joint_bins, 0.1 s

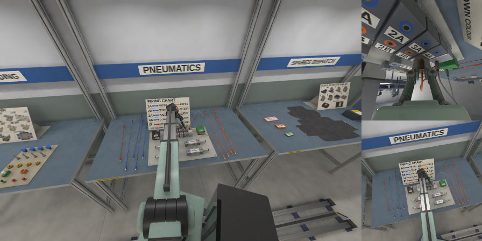R joints 72 84 143 156 -30 -103 121, 156 -684 80, -56 15 -82, -25 -97 0, 10. Torso joints 713. Base. Camera -22 89 852, 20 -74 -65, -96 -27 0

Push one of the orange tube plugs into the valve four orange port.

128 127 128 128 128 129 128 0 128 128 128 128
